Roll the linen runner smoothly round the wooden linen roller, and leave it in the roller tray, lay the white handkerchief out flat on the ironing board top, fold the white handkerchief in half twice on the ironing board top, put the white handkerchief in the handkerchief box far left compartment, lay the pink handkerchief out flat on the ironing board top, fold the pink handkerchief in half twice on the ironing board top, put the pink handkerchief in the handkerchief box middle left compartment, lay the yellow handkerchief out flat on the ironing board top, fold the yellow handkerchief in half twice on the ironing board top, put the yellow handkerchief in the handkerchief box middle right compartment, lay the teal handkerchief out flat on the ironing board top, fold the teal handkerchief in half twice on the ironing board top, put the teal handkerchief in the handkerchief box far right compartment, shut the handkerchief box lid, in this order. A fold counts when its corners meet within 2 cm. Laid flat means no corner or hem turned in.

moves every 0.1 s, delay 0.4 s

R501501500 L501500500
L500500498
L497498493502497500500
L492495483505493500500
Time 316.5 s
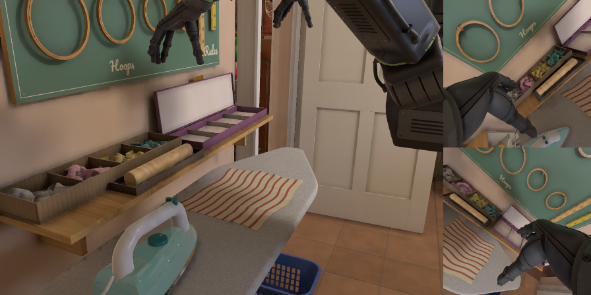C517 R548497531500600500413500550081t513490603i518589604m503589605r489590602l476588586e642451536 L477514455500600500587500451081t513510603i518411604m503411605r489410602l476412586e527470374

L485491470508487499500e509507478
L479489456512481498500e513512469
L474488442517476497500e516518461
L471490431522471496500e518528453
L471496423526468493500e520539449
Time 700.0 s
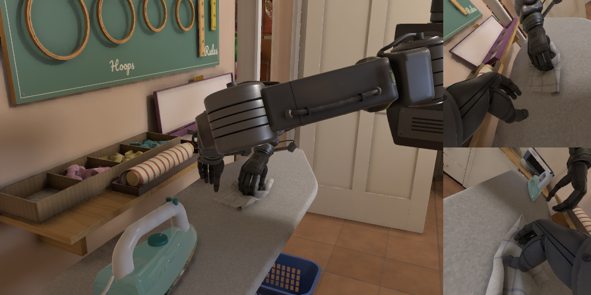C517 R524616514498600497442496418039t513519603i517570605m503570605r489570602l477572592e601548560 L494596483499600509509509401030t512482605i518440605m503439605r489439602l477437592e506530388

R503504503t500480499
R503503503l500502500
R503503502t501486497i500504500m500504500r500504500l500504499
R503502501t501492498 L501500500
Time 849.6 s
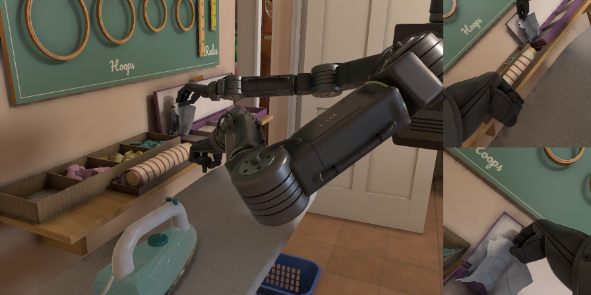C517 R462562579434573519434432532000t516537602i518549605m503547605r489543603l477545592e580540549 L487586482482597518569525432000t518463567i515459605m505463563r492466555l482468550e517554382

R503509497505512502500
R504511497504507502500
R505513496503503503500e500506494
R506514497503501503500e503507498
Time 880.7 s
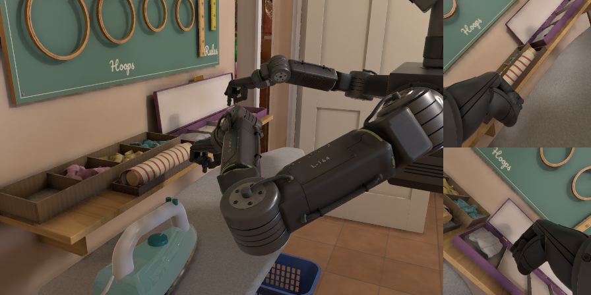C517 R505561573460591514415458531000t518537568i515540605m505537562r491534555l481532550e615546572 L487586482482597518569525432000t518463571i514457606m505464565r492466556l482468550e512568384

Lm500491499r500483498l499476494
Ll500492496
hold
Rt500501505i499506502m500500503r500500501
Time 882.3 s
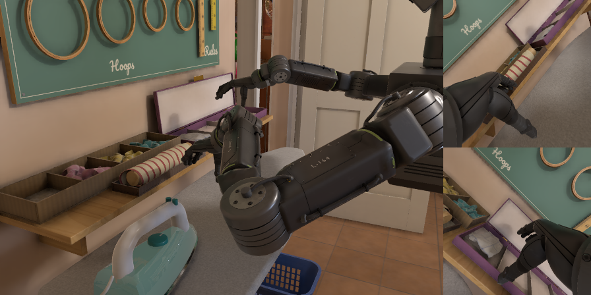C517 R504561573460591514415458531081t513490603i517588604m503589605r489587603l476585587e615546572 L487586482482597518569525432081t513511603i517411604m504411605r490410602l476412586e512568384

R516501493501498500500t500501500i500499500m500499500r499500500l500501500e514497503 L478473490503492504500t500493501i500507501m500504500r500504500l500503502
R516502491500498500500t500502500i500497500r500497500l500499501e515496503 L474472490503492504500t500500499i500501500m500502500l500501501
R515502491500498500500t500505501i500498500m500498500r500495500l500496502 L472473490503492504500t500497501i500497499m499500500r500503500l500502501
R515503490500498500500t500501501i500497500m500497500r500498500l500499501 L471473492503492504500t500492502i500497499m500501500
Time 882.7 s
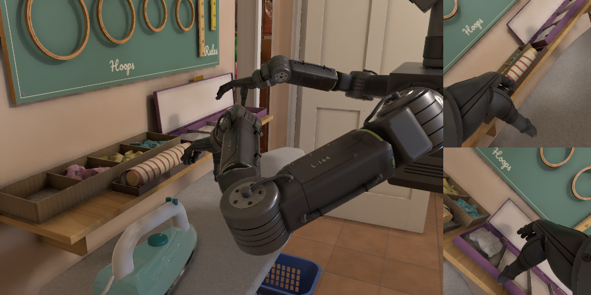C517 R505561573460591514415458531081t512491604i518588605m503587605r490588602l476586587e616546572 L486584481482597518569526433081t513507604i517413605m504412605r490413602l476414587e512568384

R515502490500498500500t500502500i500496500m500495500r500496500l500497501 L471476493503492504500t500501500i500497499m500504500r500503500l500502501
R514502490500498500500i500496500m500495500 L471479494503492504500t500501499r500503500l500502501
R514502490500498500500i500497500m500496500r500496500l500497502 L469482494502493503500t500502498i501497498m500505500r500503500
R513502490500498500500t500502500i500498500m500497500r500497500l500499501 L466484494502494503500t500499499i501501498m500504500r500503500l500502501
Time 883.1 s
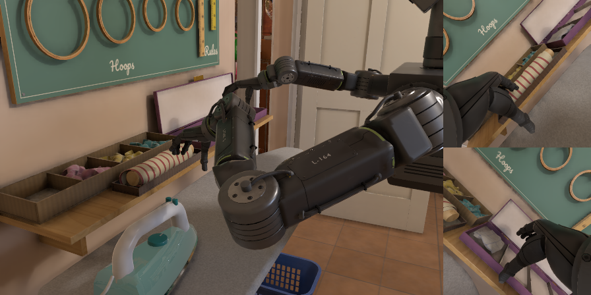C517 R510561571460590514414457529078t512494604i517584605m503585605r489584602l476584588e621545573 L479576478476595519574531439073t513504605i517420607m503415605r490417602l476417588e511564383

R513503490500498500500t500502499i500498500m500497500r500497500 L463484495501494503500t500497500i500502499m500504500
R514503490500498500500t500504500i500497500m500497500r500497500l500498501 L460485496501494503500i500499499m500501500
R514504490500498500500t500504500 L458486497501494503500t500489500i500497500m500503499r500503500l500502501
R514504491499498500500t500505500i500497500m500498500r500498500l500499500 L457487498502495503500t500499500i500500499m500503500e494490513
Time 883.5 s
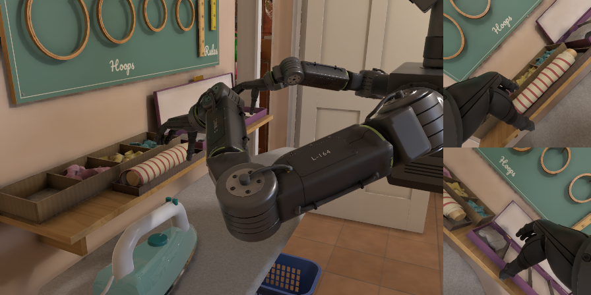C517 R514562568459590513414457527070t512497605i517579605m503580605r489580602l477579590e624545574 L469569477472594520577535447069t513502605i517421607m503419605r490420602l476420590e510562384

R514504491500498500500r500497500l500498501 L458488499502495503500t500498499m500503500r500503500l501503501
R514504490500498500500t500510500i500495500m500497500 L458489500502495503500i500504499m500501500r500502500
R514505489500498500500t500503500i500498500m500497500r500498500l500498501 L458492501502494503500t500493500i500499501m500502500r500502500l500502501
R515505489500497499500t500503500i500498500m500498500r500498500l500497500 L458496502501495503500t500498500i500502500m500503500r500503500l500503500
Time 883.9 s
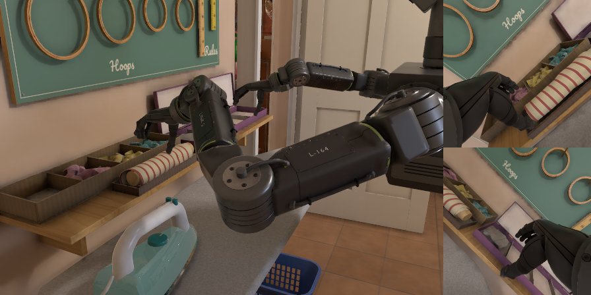C517 R518562565459590513413457525064t512500605i517576605m503576605r489577602l477577591e628546574 L457564475468593519579537452063t513497605i518420606m503423605r490422602l476421590e508560387

R515506489t501509500i500494500m500496500r500496500l500497500 L459500503501496503500t500498500m500501500r500504500l500503500
R517507489500497500500t500499500i500499500m500499500l500498500 L460504504501497502500t500494500i500505500m500501500l500503500
R518508487499497500500t500507500i500496500m500497500r500496500l500498500 L461508506501497502500t500498500i500499500m500503500
R519509487499496500500t500499500i500499500m500497500l500498500 L461512508t500498500i500504500m500505500r500503500l500502500
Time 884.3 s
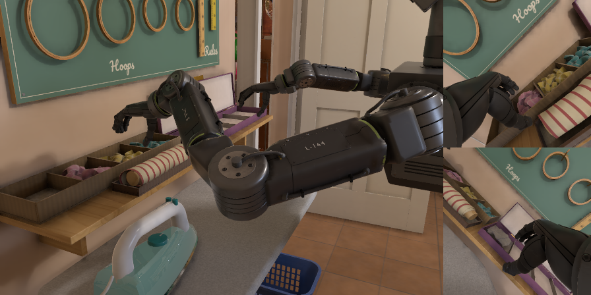C517 R522563562458590512413457524053t513508605i517572605m503574605r489574602l477575592e632545574 L444560475465592519581540457058t513494604i518423606m503425605r490426602l477424591e506557392

R519509486t500505500i500497500m500499500 L462516510501497502500i500503499
R516507488500497500500t500498500i501500500m500498500 L470515508
L481510505m499500500
Ri500501500 Lt500494500i500503501m500502500
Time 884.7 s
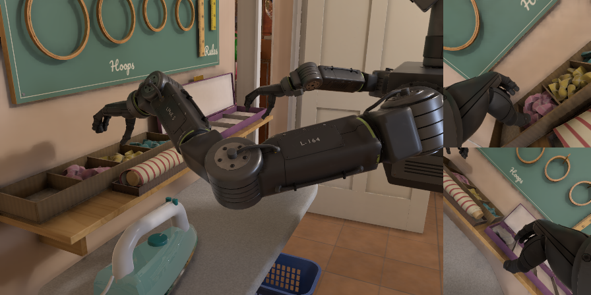C517 R527565559458590511412457521047t513511605i517569605m504571605r489570602l477572592e636545574 L431561477463591518582541460050t513489604i517426606m504428605r490429602l477428592e505556399

Lt499500500i500503500m500501500
Lt500501500m501500500
R501500499 Li500501500m500499500
L501501500t501500500i500501500m500501500l500501500
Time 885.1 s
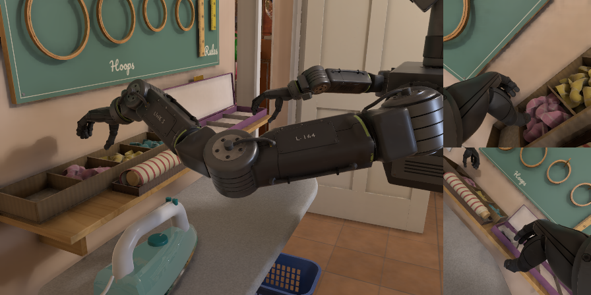C517 R531567555458590509412457519044t513512605i518568605m504569605r489569602l477570592e641545573 L421565479462591518582542462047t513489604i517429605m503432605r490432602l477430592e504555407

L499505501499502499500t500497500i500502500r500501500l500502500
L497512502498504498500t500490499i500505500m500503500r500503500l500503500
L495518503497507496500t500499500i500501500m500501500
L494523504497508495500t500492499i500505500m500503500r500504500l500503500
L494524504497509494500t500502500i500502500r500502500
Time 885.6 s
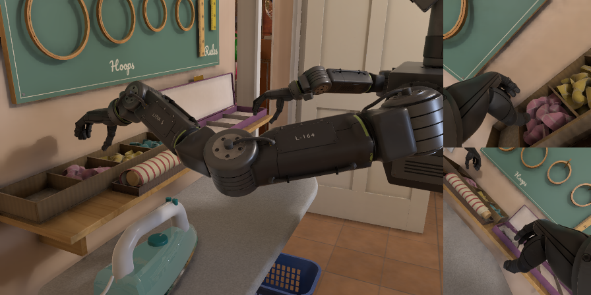C517 R532568555458590509412457518045t513511605i517568605m504568605r489569602l477570592e641545573 L420565480461590518582543462044t513489604i517432605m504432605r490432602l477430592e504555408

L494524504497509494500t500495500i500503500m500501500r500503500l500503500
L494523504496509494500t501490498i500505499m500503499
L495523506496509494500t500499500i500501500m500501500
L497519505497507496500t500504500m500502500
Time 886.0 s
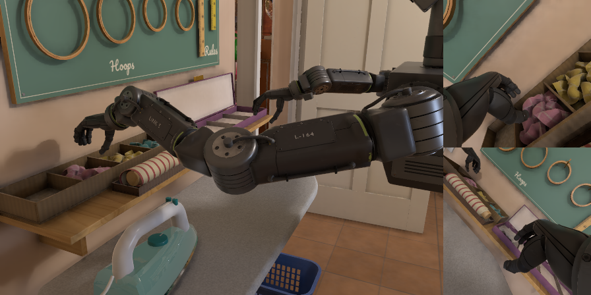C517 R532567555458590509412457518045t513511605i517568605m504568605r489569602l477570592e641545573 L418570481465592518581539457036t513484604i517435605m504435605r490435602l477433592e504555410

L498513503
L500507501t500504501
hold
hold
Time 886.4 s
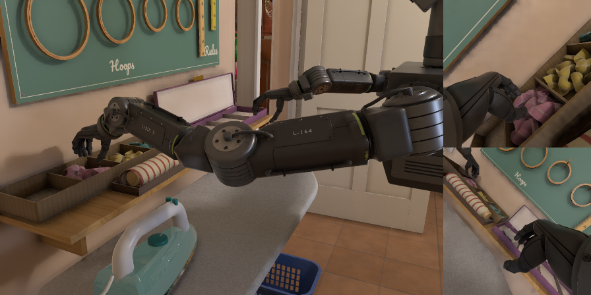C517 R532567555458590509412457518045t513511605i517568605m504568605r489569602l477570592e641545573 L416577482473595517579532448025t513476603i517440605m504438605r490437602l477436592e505553416

hold
hold
L500503500
L500505500
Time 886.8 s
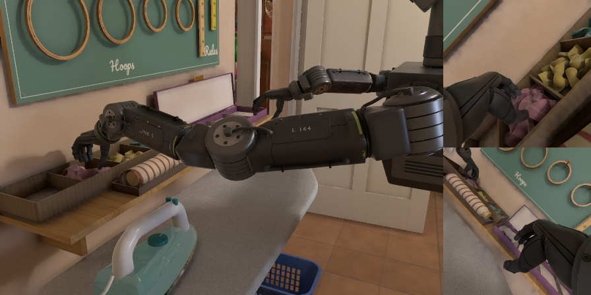C517 R532567555458590509412457518045t513511605i517568605m504568605r489569602l477570592e641545573 L416580483476595517578530444032t513483605i517439605m504438605r490438602l477436592e505552420

L500507500500500499500
L500508500
L500509500
L500509501
L500509500
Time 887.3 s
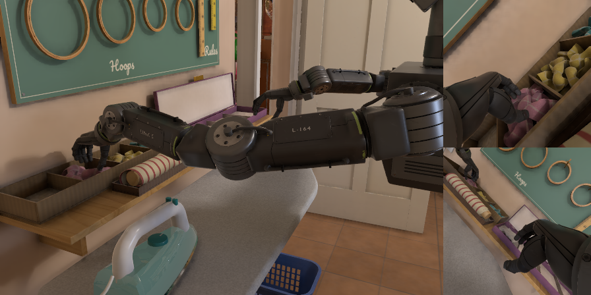C517 R532567555458590509412457518045t513511605i517568605m504568605r489569602l477570592e641545573 L416581483476596517578530444032t513483605i517439605m504438605r490438602l477436592e505552420

L500508500
L500508499
L500508499
L500508500
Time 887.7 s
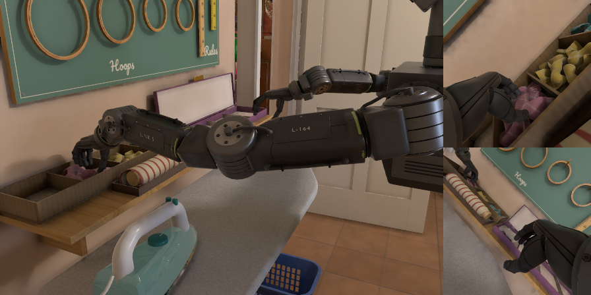C517 R532567555458590509412457518045t513511605i517568605m504568605r489569602l477570592e641545573 L415584484477596517578529444032t513483605i517439605m504438605r490438602l477436592e505552422

L500508501
L501507501
hold
hold
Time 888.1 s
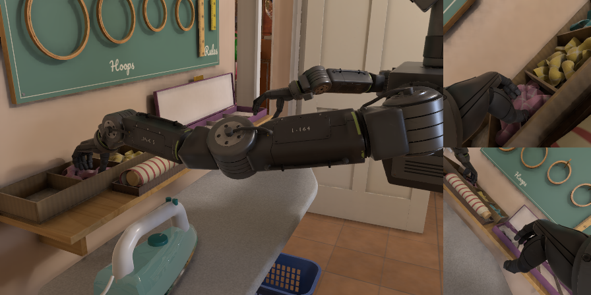C517 R532567555458590509412457518045t513511605i517568605m504568605r489569602l477570592e641545573 L415586484477596517578529444032t513483605i517439605m504438605r490438602l477436592e506553423

L501501499
hold
hold
hold
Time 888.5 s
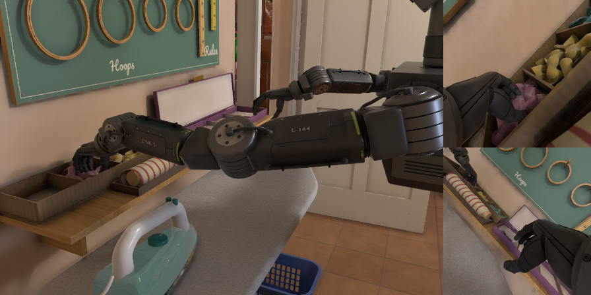C517 R532567555458590509412457518045t513511605i517568605m504568605r489569602l477570592e641545573 L415588484477596517578529444032t513483605i517439605m504438605r490438602l477436592e506553424

Lt500499500r500505500l500505500
L501501499t501488497i500506499m500503499r500506500l500506500
L502502499t502477494i500511498m500506499
Lt503471490i500515496m500508498l500503500
L502503498i500512496m500507498r500503500l500503500
L502503498t501487495i500509498m500506499r500505500l500504500
Li499509498m500505500l500505500
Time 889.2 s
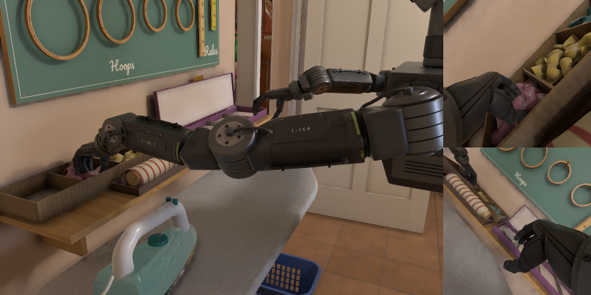C517 R532567555458590509412457518045t513511605i517568605m504568605r489569602l477570592e641545573 L415588484477596517578529444029t513481604i517440605m504439605r490441602l477440592e506553424

L502503498t501491496m500505500r500504500l500504500
Lt501489495i499512496m500505499r500504500l500505500
L502502498t501488494m500505499r500504500
Lt501487494i500513496m500505499r500504500l500503500
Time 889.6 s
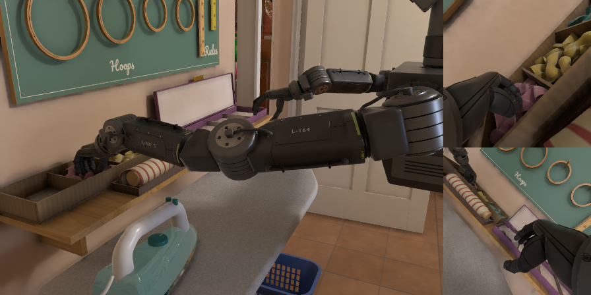C517 R532567555458590509412457518045t513511605i517568605m504568605r489569602l477570592e641545573 L415589484477596517578529444000t515459598i518450603m504447603r490445602l477444592e506554424

Lt501487493i500514495m500506498l500502500
Lt501486493r500503500l500502500
Li500515494m501506497l500502500
L501501499
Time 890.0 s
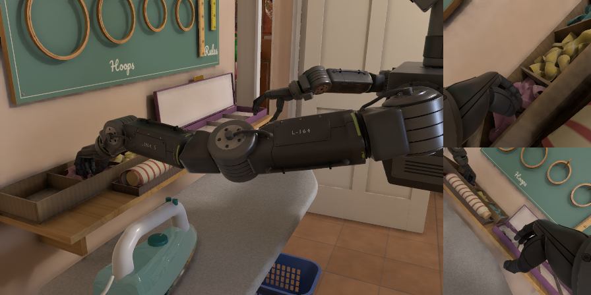C517 R532567555458590509412457518045t513511605i517568605m504568605r489569602l477570592e641545573 L415589484477596517578529444000t515459599i517450604m503450604r490450602l476450592e506555423

Lt501485492m501506498
Ll501501500
Lr500501500
Lt501485492i500516494m500507497
Ll500501500
Lr500501500
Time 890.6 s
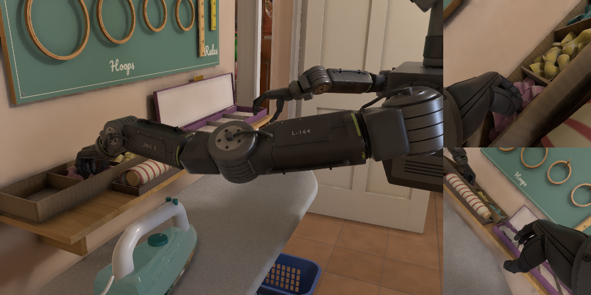C517 R532567555458590509412457518045t513511605i517568605m504568605r489569602l477570592e641545573 L416590484477596517578529444000t515458600i517450605m504451605r490454602l477453592e506555423

Lt501484491i499517493r500501500l500501500
Lr500501500
hold
L502496499r500501500
L502491499i495516494
L502486499m500503499
L501482498l500501500
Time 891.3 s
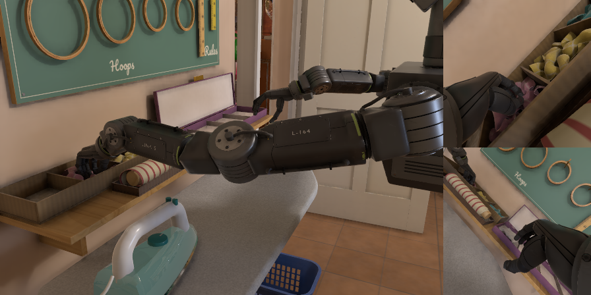C517 R532567555458590509412457518045t513511605i517568605m504568605r489569602l477570592e641545573 L416590484477596517578529444000t517458600i521451605m503455603r490456602l477455592e506555423

L501479499i499517493
L501477499t501484491
L501475499501500501500m501503499
L502473499502500503500i500518493r500501500e496492488
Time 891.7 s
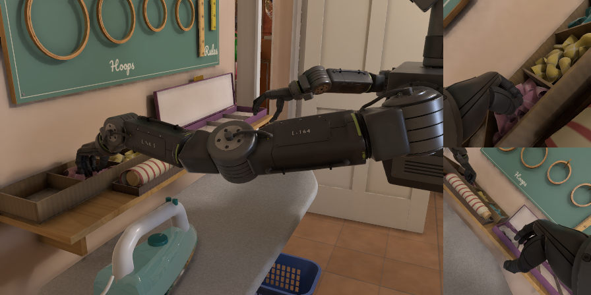C517 R532567555458590509412457518045t513511605i517568605m504568605r489569602l477570592e641545573 L416587484476596517578529444000t515458600i517450606m503456603r490457602l477455592e506555422

L502471498503500504500e497494485
L502468497504500505500
L504465498505501505500l500501500
L505463498505501505500t501483490i499518492m500504498
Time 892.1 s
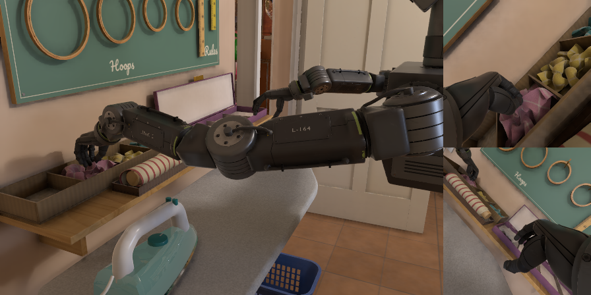C517 R532567555458590509412457518045t513511605i517568605m504568605r489569602l477570592e641545573 L416580484476596517578529444000t515458600i517450606m504456603r490457602l477456592e505552421

L505462498504500506500
L504462497504500506500
L503470497t501483491
hold
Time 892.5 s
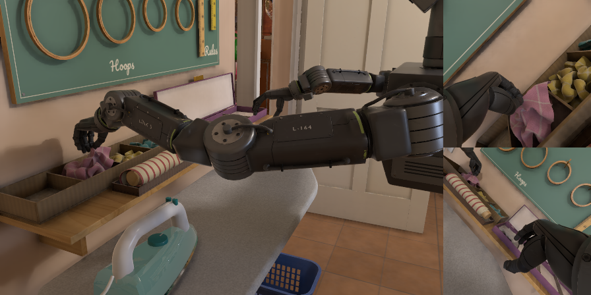C517 R532567555458590509412457518045t513511605i517568605m504568605r489569602l477570592e641545573 L416570483471594521576535446000t516458600i517450606m504456603r490458602l477456592e504550416

hold
L501497499501500501500
Lr500501500
L501500499
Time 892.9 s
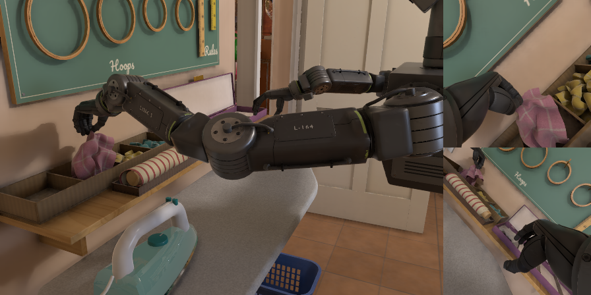C517 R532567555458590509412457518045t513511605i517568605m504568605r489569602l477570592e641545573 L417559483466591524574542447000t515458600i514450606m503457603r490458602l477456592e503549412

Lt501483490
hold
hold
hold
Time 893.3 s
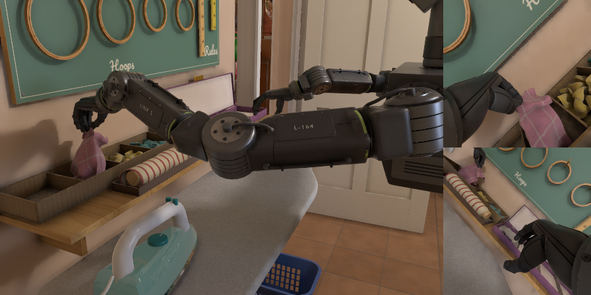C517 R532567555458590509412457518045t513511605i517568605m504568605r489569602l477570592e641545573 L417558483465590525574543447000t515457601i514450606m503456603r490458602l477456592e503548412

hold
hold
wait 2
L501500499
R501497499e500495500 L501497499e500495500
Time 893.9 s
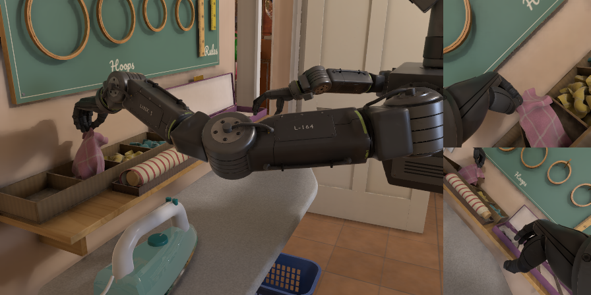C517 R532567555458590509412457518045t513511605i517568605m504568605r489569602l477570592e641545573 L417558483465590525574543447000t515457601i514450606m503456603r490459602l477456592e503548412

R501490499e500488500 L501490499e500488500
R501481499e500478500 L501480499e500478500
R501472499e499471500 L501471499e500471501
R501465499e499467500 L501464499e500466501
R501462499e499466500 L501462499e500464502
R501464499e499466500 L501464499e500465501
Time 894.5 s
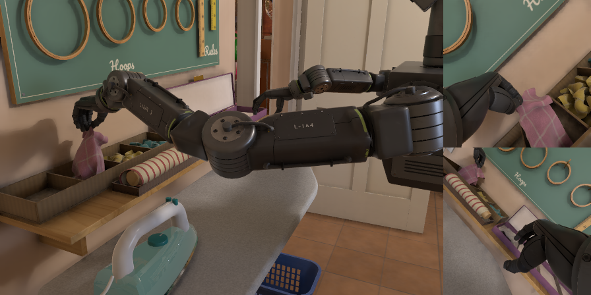C517 R532566555458590509412457518045t513511605i517568605m504568605r489569602l477570592e641544573 L417557483465590525574543447000t515457601i514450606m503456603r490459602l477456592e503547412

R501466500e499467500 L501467499e500466501
R501471500e500468500 L501471499e500469500
R501477500e500472500 L501477499e500473500
hold
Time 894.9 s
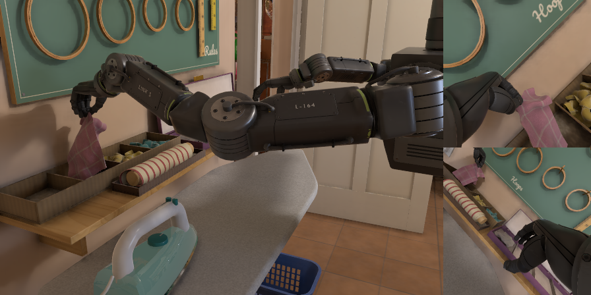C517 R532557555458590509412457518045t513511605i517568605m504568605r489569602l477570592e641535574 L417547483465590525573543447000t515457601i514450606m503456603r490459602l477456592e503538412

R501494499
hold
hold
hold
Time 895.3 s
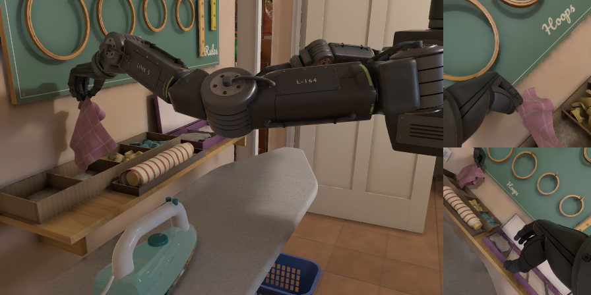C517 R532547555458590509412457518045t513511605i517568605m504568605r489569602l477570592e641525574 L417537482465590525574543447000t515457601i514450606m503456603r490459602l477456592e503528412

hold
hold
L504489499501501502500
L506478499503502503500
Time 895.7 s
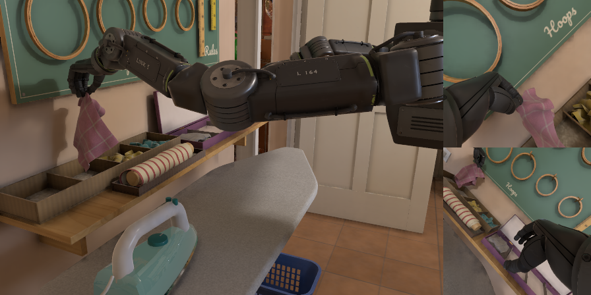C517 R532546555458590509411457518045t513511605i517568605m504568605r489569602l477570592e642523574 L417536483465590525574543447000t515457601i514450606m503456603r490459602l477456592e503526412

L508469498504502505500
L509466498504502506500
L509464498504502506500
L509465498504502506500
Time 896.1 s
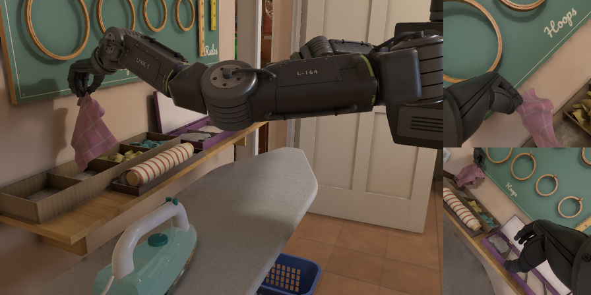C517 R532546555458590509412457518045t513511605i517568605m504568605r489569602l477570592e642523574 L417535483465590525573543447000t515457601i514450606m503456603r490459602l477456592e503526411

L507474498
L505484499
hold
hold
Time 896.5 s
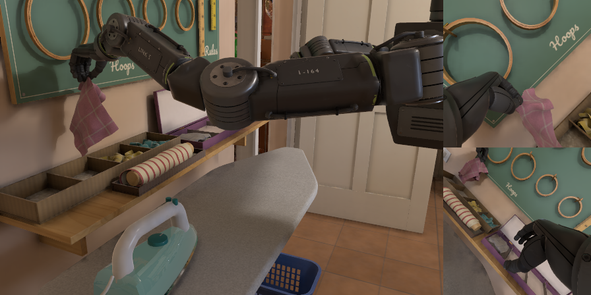C517 R532546555458590509412457518045t513511605i517568605m504568605r489569602l477570592e642523573 L419526482461587529570549448000t515457601i514450606m503456603r490459602l477456592e503525408

hold
hold
hold
hold
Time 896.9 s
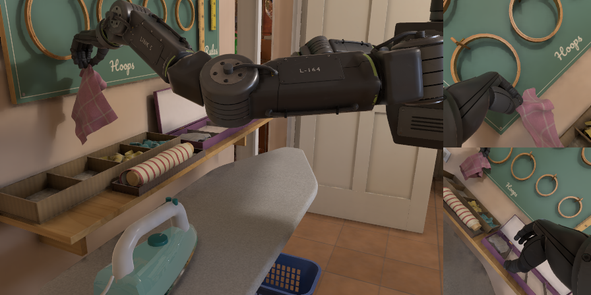C517 R532546555458590509412457518045t513511605i517568605m504568605r489569602l477570592e642523574 L420519482458585532567553448000t515457601i514450606m503456603r490459602l477456592e503523407

hold
L512500503502501500500
L522499507502502500500
L531498511503503500500
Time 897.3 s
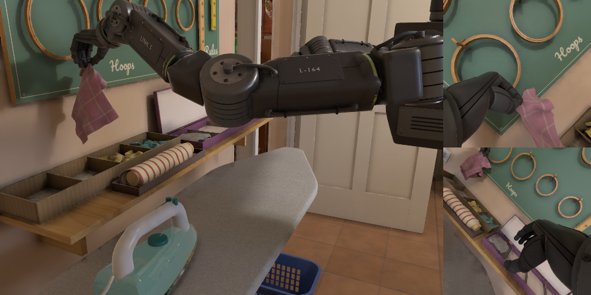C517 R532546555458590509412457518045t513511605i517568605m504568605r489569602l477570592e642523573 L420519482458585532567553448000t515457601i514450606m503456603r490459602l477456592e503523407

L535497513503503500500
L537498513503503499500
L538498512503503499500
L538499511503503499500
L537499511503503499500e502506491
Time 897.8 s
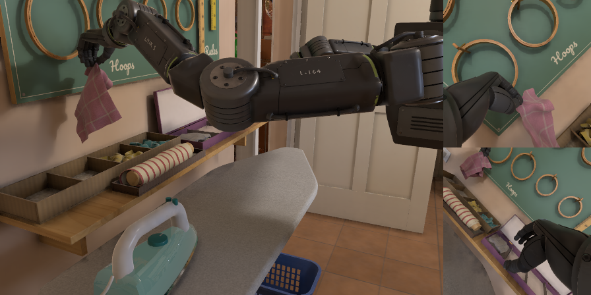C517 R532546555458590509411457518045t513511605i517568605m504568605r489569602l477570592e642523574 L425518484458584534567554448000t515457601i514450606m503456603r490459602l477456592e503525405

L537500511503503499500
L536500511503503499500
L536501512503503499500
L536501513503503499500
